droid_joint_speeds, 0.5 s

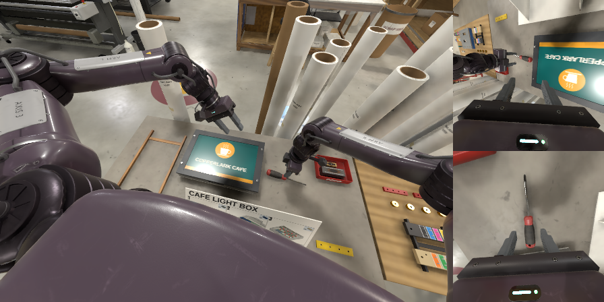R joints 81 22 -110 76 -66 -3 51, 516 -116 971, 0 0 -100, -100 -6 0, 50. L joints 99 64 -102 110 -55 24 148, 478 152 1186, 5 -60 -80, -8 80 -60, 55. Torso joints 924. Base. Head 23 57. Camera 122 29 1621, 49 21 -84, 39 -92 0

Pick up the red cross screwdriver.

[-0.12, -0.04, -0.04, -0.15, 0.11, -0.02, -0.08, 0.55, -0.06, -0.04, 0.06, 0.00, 0.10, 0.04, 0.07, 0.50, 0.000, 0.000, 0.000, 0.000, 0.00, 0.00]
